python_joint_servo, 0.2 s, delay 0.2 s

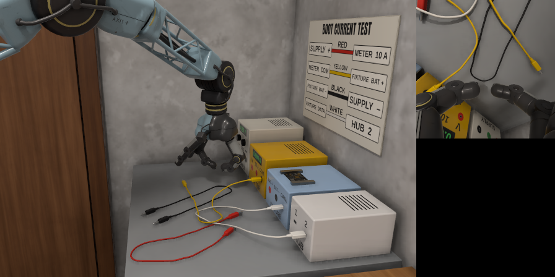R joints 0 60 25 62 -22 56 -95, 937 200 875, 10 8 -99, -47 88 2, 16, tips 0 -21 158, 30 121 160, 0 18 160, -30 121 160. Torso joints 465. Camera 390 -631 1261, 50 82 -28, 85 -52 0
arm.servo_j([0.003, 1.041, 0.435, 1.081, -0.387, 0.974, -1.650])
arm.gripper.move(0.016)
arm.move_thumb(0.000, -0.021, 0.158)
arm.move_index(0.030, 0.121, 0.160)
arm.move_middle(0.000, 0.018, 0.160)
arm.move_ring(-0.030, 0.121, 0.160)
torso.move(0.465)

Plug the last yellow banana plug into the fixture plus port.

arm.servo_j([0.083, 1.023, 0.608, 1.260, -0.438, 0.869, -2.069])
arm.move_index(0.030, 0.125, 0.157)
arm.move_middle(0.000, 0.019, 0.160)
arm.move_ring(-0.030, 0.124, 0.157)
